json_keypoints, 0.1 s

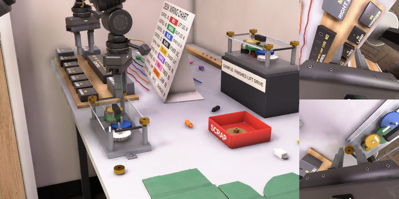R 488 -118 889, 1 0 -100, -50 -86 0, 32. L 434 192 953, 0 0 -100, -94 -33 0, 35. Base. Camera 251 -1207 1272, 27 90 -35, 95 -30 -3
{"right": {"points": [487.2, -118.4, 1009.1, 500.8, -96.1, 889.2, 474.8, -140.7, 889.1]}, "left": {"points": [433.9, 192.0, 1073.3, 407.9, 182.7, 953.3, 459.9, 200.7, 953.3]}, "base": [0.0, 0.0, 0.000]}

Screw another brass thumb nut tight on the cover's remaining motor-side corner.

{"right": {"points": [487.4, -118.5, 1010.0, 497.3, -94.3, 890.1, 478.6, -142.4, 889.9]}, "left": {"points": [433.8, 192.0, 1073.1, 407.8, 182.7, 953.1, 459.8, 200.7, 953.1]}, "base": [0.1, 0.0, 0.000]}
